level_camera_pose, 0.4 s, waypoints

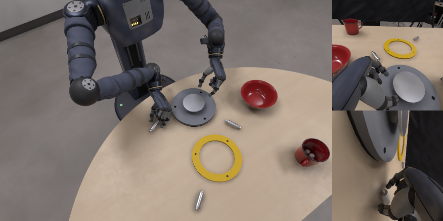R -94 801 445, -41 68 -60, 83 0 -56, 25, tips 15 19 125, 15 73 126, 7 44 66, -10 42 59, -22 41 54. L 124 736 566, -53 74 -41, -61 0 79, 32, tips 15 -14 124, 15 -79 126, 6 -44 74, -10 -40 66, -21 -39 60. Base. Camera 815, -6 85 53, 100 7 0
R476700361459568440583500444025t500500500i500500500m500500500r500500500l500500500 L531684391447574459439500579032t500500500i500500500m500500500r500500500l500500500 B500500500

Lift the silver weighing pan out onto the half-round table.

R478694362463574445582498443032t500495500i500506500m500500507r500499505l500499504 Lt500501500i500501500l500500499
